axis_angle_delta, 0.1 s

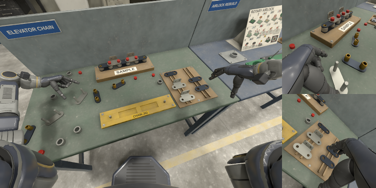R 431 -368 1043, 0 0 -100, 90 43 0, 96, tips 15 -12 123, 21 106 124, 4 106 125, -13 107 122, -28 104 102. L 504 405 922, -22 -63 -74, -95 33 0, 70, tips 15 11 123, 15 -104 124, 6 -43 75, -10 -40 66, -21 -39 60. Base. Head 0 54. Camera 106 0 1436, 58 0 -81, 0 -100 0

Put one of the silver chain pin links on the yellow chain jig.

right position: 0.0 0.0 0.0
left position: -0.3 -1.1 -1.2; rotation: -0.44 0.87 0.20 0.1; gripper: 6.8; thumb: 0.0 -0.1 0.1; index: 0.0 0.1 0.1; middle: 0.0 0.0 0.0; ring: 0.0 0.0 0.0; little: 0.0 0.0 0.0
base: 0.0 0.0 0.0
